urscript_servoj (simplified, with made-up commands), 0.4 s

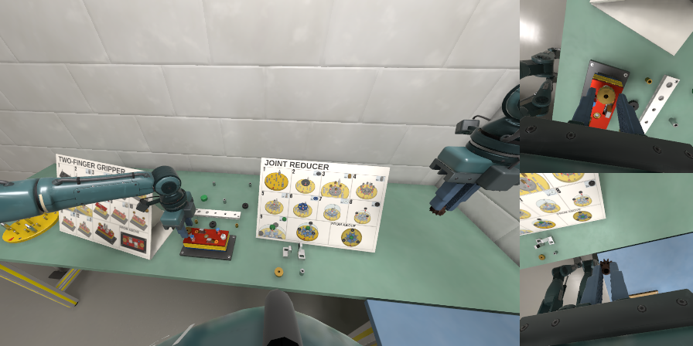R joints 106 73 -89 112 -80 104 -140, 391 -349 327, -1 -1 -100, 0 -100 1, 13. L joints 81 58 -102 105 80 -73 143, 430 278 99, -1 0 -100, 100 7 -1, 34. Torso joints 456. Base. Head 5 38. Camera 115 8 597, 78 7 -62, 9 -100 0
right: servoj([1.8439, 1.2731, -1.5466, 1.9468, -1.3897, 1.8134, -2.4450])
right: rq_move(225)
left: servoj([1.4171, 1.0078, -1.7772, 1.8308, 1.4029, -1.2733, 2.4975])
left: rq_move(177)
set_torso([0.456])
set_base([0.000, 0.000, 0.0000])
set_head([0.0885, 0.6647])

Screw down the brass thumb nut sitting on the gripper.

right: rq_move(255)
left: servoj([1.4018, 1.0085, -1.7561, 1.8298, 1.3995, -1.2842, 2.7466])
left: rq_move(255)
set_base([0.000, 0.000, 0.0001])
